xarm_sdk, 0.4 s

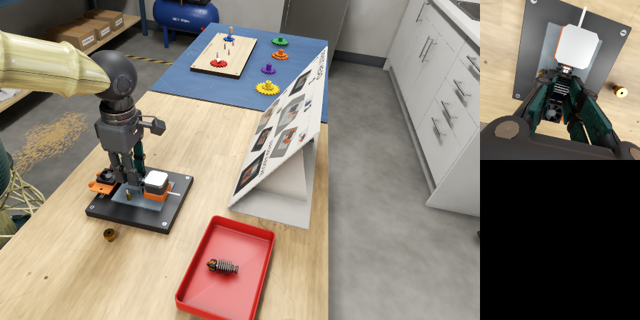R 628 125 75, 0 0 -100, 22 -98 0, 21. Camera 1025 -255 573, -27 71 -65, 91 41 8
arm.set_servo_cartesian([628.2, 125.2, 75.0, 179.9, 0.1, 12.7])
arm.set_gripper_position(157)

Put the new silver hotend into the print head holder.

arm.set_servo_cartesian([628.4, 123.7, 73.8, 179.9, 0.1, 12.8])
arm.set_gripper_position(88)
